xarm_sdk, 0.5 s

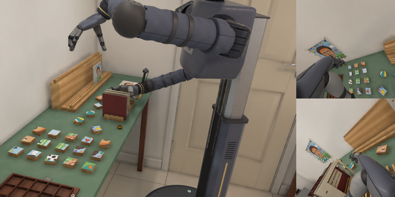R 362 -254 874, 39 92 -8, 92 -39 0, 96, tips 15 -29 113, 21 122 114, 4 123 115, -13 123 111, -29 119 90. L 508 -29 1182, 0 0 -100, -100 0 0, 96, tips 15 12 123, 21 -106 124, 4 -106 125, -13 -107 122, -28 -104 102. Base. Camera 466 1025 1470, -17 -89 -42, -98 15 8
right.set_servo_cartesian([361.7, -253.5, 873.8, -177.6, -85.6, 64.7])
right.set_gripper_position(850)
right.move_thumb(14.6, -28.9, 113.4)
right.move_index(21.1, 122.4, 113.7)
right.move_middle(4.3, 122.8, 114.8)
right.move_ring(-12.6, 122.7, 111.3)
right.move_little(-28.8, 119.2, 90.1)
left.set_servo_cartesian([507.5, -29.3, 1182.5, -180.0, 0.0, -90.0])
left.set_gripper_position(850)
left.move_thumb(15.0, 12.0, 123.1)
left.move_index(21.1, -105.6, 124.2)
left.move_middle(4.0, -106.2, 125.3)
left.move_ring(-12.6, -106.9, 121.5)
left.move_little(-28.2, -104.4, 102.2)
base.move(0.0, 0.0, 0.0)

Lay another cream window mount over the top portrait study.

right.set_servo_cartesian([375.4, -219.3, 866.9, -183.3, -85.9, 69.9])
right.move_index(21.0, 122.1, 113.9)
right.move_middle(4.3, 122.1, 115.5)
right.move_ring(-12.6, 122.5, 111.5)
right.move_little(-28.9, 119.4, 89.8)
left.set_servo_cartesian([507.8, -29.5, 1182.3, -180.0, 0.0, -90.0])
base.move(0.0, -0.1, 0.0)
